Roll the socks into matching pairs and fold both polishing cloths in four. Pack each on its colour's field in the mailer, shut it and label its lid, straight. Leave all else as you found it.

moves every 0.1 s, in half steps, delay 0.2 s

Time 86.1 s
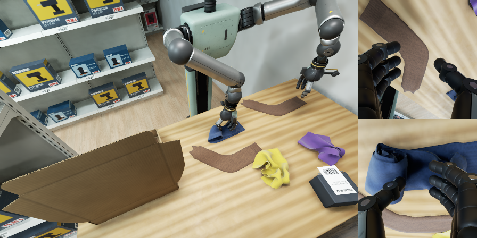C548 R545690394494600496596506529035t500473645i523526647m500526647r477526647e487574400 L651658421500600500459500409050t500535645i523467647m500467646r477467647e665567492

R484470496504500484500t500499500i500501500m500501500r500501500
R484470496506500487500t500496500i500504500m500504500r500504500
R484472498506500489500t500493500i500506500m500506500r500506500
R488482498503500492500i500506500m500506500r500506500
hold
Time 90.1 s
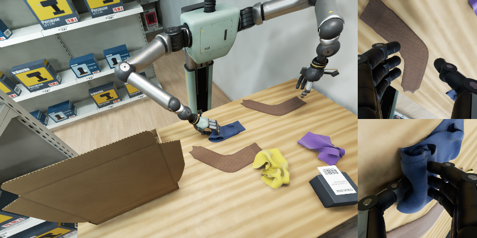C548 R529697390568573496573431497021t500482642i523521645m500521645r477521645e421602420 L651658421500600500459500409050t500535645i523467647m500467646r477467647e665567491

R498500502499500490500t500504500i500496500m500496500r500497500
Rr500497500
R500498502500500498500t500504499i500497500m500496500r500497500
Rt500504499i500497500m500496500r500496500
Ri500496499m500496499
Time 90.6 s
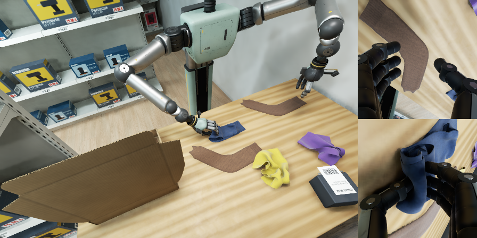C548 R529697389575566495566425497013t500487642i523517645m500518645r477517645e420604422 L651658421500600500459500409050t500535645i523467647m500467646r477467647e665567491

Rt500504499m500496499r500497500
Rt500504499m500496499r500497499
Ri500497500m500496499
Rt500504499m500495499
hold
R502500502t500505499i500497499r500497500
hold
R502498502m500495499
Rt500506498i500497499r500497499
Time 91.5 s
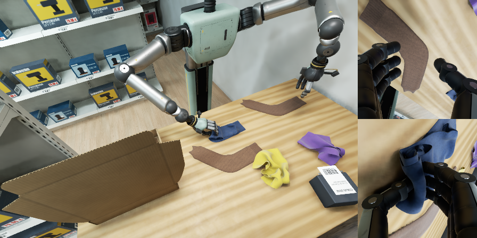C548 R529697389575566495566425497010t500488643i523513645m500516646r477513646e420604422 L651658421500600500459500409050t500535645i523467647m500467646r477467647e665567491

hold
Ri500496499m500494498r500497499
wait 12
R504494503499498508500
R506490501500496516500
R510488503499496520500
R511490506499496522500
R511488506501496524500e536474468
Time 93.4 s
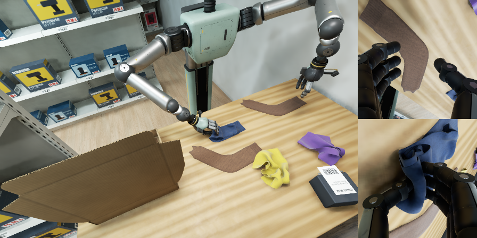C548 R530696389570571497571430499010t500488643i523512645m500516646r477513645e422602420 L651658421500600500459500409050t500535645i523467647m500467646r477467647e665567491

R511486506501494526500e545470464
R511486506500494528500e552468460
R511488508500494530500
R513486506498494530500
R513486506498494530500
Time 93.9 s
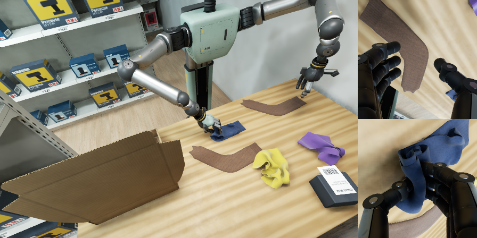C548 R532693390551586500586449502010t500488643i523512645m500515646r477512645e434594411 L651658421500600500459500409050t500535645i523467647m500467646r477467647e665567491

R515488506498492532500
R516488504496490532500
R518488504494488531500
R517488506494488531500e598462476
R515490506494488531500
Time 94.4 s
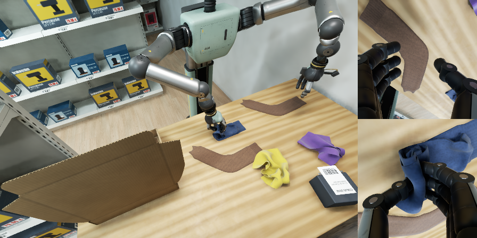C548 R535691391527596500596473509009t500488643i523512645m500515646r477512645e450587403 L651658421500600500459500409050t500535645i523467647m500467646r477467647e665567491

R515490506494488531500
R515492506496488532500m500494499
R517494506494488531500
R515496508494488531500r500497500
R515496508492490531500t500507497
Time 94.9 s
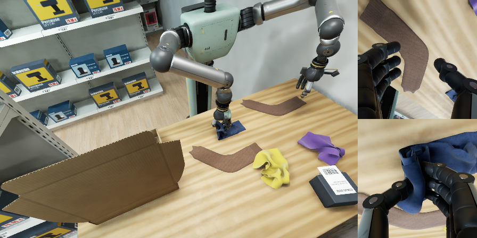C548 R540688392496600497597505522009t500488643i523512645m500515646r477512645e482579399 L651658421500600500459500409050t500535645i523467647m500467646r477467647e665567492

R515498510490490529500
R515502510490490527500i500497499e607490528
R515504510490490527500m500494498r500498499e612484539
R517502508488490527500e607490544
R515504508489492525500e599502547
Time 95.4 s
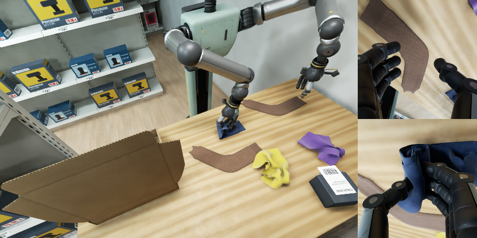C548 R544688394469594487590533530009t500488643i523512645m500514646r477511646e510576405 L651658421500600500459500409050t500535645i523467647m500467646r477467647e665567492

R515506508491492523500e587512546
R513506508491492521500
R513506508491492519500
R511506508491494519500
R511506508494494517500
